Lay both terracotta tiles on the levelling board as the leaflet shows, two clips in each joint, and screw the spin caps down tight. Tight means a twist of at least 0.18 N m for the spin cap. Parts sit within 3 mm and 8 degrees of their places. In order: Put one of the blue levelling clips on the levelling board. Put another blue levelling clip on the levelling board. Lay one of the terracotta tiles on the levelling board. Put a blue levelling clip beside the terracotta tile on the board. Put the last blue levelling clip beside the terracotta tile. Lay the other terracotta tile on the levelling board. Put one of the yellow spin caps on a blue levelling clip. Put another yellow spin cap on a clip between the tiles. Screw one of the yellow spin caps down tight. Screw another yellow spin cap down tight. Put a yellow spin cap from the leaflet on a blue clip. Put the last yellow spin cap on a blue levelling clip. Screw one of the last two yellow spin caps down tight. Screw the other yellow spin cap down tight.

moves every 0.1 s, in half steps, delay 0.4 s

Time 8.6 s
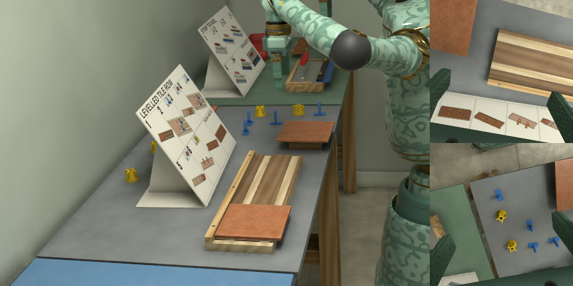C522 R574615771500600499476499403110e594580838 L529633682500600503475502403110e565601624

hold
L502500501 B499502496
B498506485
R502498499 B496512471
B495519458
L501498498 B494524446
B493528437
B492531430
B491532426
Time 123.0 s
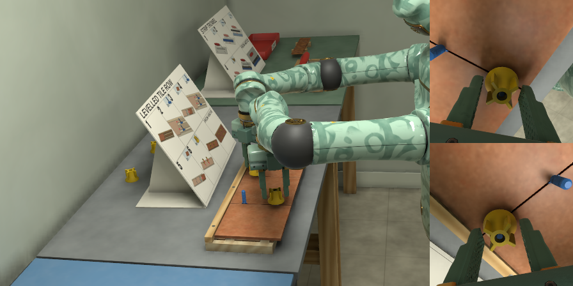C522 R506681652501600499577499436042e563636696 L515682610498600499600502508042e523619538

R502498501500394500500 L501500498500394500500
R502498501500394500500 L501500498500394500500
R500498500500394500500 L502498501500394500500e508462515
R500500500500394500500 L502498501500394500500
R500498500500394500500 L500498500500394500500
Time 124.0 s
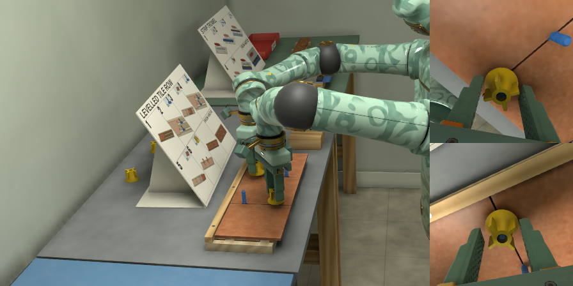C522 R506681652500600501533499594042e562625697 L515682610502600498458503591042e525602543

R501498498498394499500 L501500498500396500500e501498504
R502500501500394500500 L500500500500396500500e500500500
R502498501500394500500 L502500501500394500500e500500500
R500498500500396500500 L502498501500394500500e498504499
R501498498500394500500 L502498501500394500500
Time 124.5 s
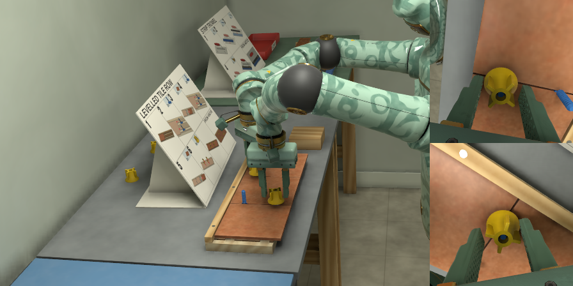C522 R506681651500600500440499580042e562621697 L514681610503600501401502515042e528595546

R500500500500394500500 L500498500500394500500e501498504
R502500501500394500500 L500498500500394500500e499502496
R502500501500394500500 L501500498500394500500e497506495
R500498500500402500500 L501500498500402500500e500500500
R502496499500438500500 L502498501500438500500
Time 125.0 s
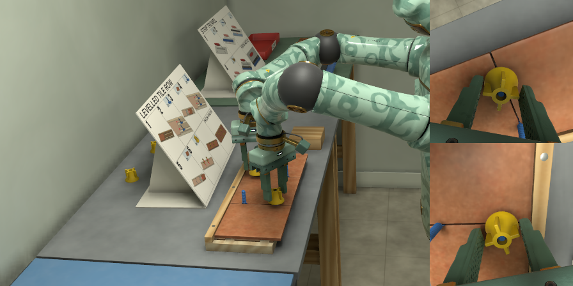C522 R506681651499600500400499505042e562617696 L515682610501600502425503434042e528594547

hold
hold
R500500500500500500473 L501500498500500500473
hold
hold
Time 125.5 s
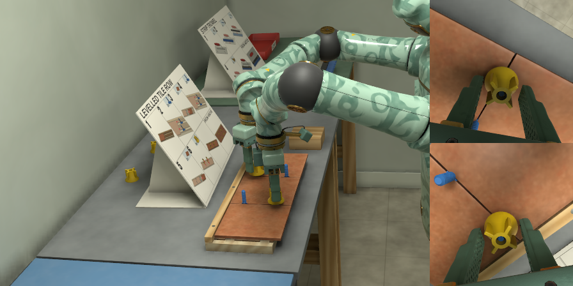C522 R506681652499600499432499427042e562615696 L515682609499600502502502400042e528594547

hold
R500498500500508500500 L502500501500508500500
R501498498500546500500 L502500501500546500500
R501500498500588500500 L502500501500588500500
R501500498500608500500 L501500498500608500500
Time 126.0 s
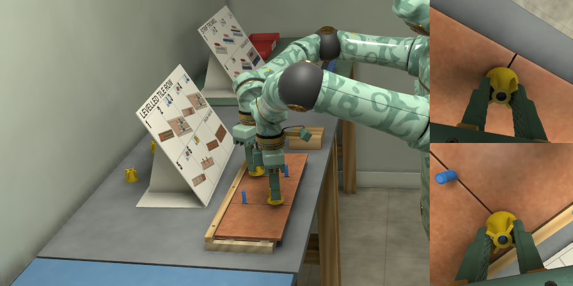C522 R506681652499600499432499427026e562615696 L515682609499600502502502400025e528594547

R500498500499612502500 L501500498500612500500
R500498500499612502500 L501500498500612500500
R502498501500612500500 L501500498500612500500
R502498501500612500500 L501500498500612500500
R502498499500612500500 L501500498500612500500
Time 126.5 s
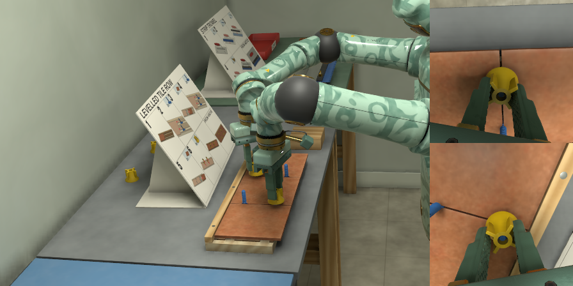C522 R506681651499600500402499482026e562616696 L515682610501600502442502418024e526600544

R502498499500612500500e499520502 L501500498499612502500
R502500499500614500500 L501500498499612502500
R502500499498612499500 L501500498499612502500
R502500499499612498500 L498500499499612502500
R502500499501612498500 L498500499499610502500
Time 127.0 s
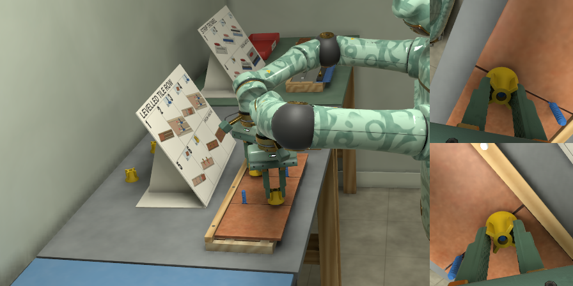C522 R506681652499600500427499568026e562619697 L515682610503600502400503498024e523611540

R502500499500612500500 L501500498499610502500
R503498497498612499500 L501500498499612502500
R503498497498612499500 L498500499499612502500
R503500497498612499500 L498500499500612500500
R503500497498612499500 L500500500502612501500e501526496
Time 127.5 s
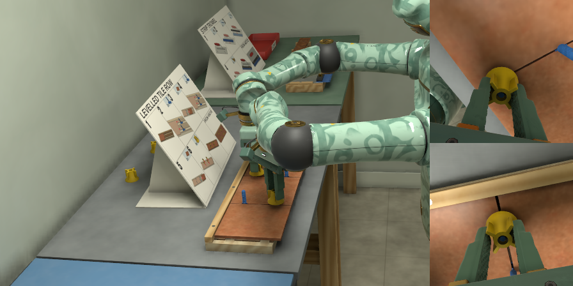C522 R505681652499600501532499595026e562624697 L515682610503600498456503590024e522620538

R503498497498612499500e501528496 L500500500501612502500
R502498494498610499500 L500500500501612502500
R502498494498612499500 L500500500502612501500
R501498496498612499500 L500500500502612501500
R501498496498612501500 L500500500500612500500
